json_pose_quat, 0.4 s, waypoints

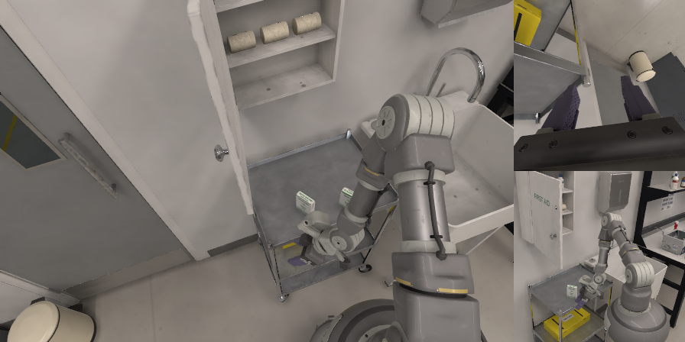R 320 -211 129, 56 13 -82, -10 99 9, 60. Camera 188 97 997, 36 -50 -79, -88 -45 -12
{"arm": {"position": [0.320, -0.211, 0.129], "rotation": [0.296, -0.035, 0.953, 0.059], "gripper": 0.060}}

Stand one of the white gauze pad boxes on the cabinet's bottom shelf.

{"arm": {"position": [0.284, -0.359, 0.103], "rotation": [0.488, 0.106, 0.866, -0.041]}}
